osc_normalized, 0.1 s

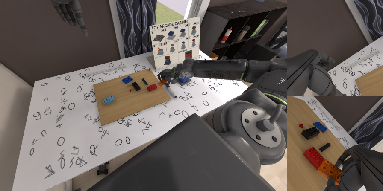R 427 -391 781, 5 7 -100, 99 14 6, 16, tips 14 19 91, 14 59 92, 5 38 54, -8 35 48, -18 35 44. L 562 -82 1120, 0 0 -100, -100 0 0, 81, tips 13 10 103, 18 -89 104, 3 -90 105, -11 -90 102, -24 -88 86. Base. Head -33 55. Camera 113 -42 1280, 48 -32 -82, -55 -84 0

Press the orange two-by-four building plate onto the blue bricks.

[-0.012, -0.110, 0.005, 0.010, -0.007, -0.032, 0.97, 0.000, 0.000, 0.000, 0.000, 0.000, 0.000, 0.000, 0.000, 0.000, 0.000, 0.000, 0.000, 0.000, 0.000, 0.000, 0.000, 0.000, 0.000, 0.000, 0.000, 0.000, -1.00, 0.000, 0.000, 0.000, 0.000, 0.000, 0.000, 0.000, 0.000, 0.000, 0.000, 0.000, 0.000, 0.000, 0.000, 0.000, 0.000, 0.000, 0.000, 0.000, 0.000]
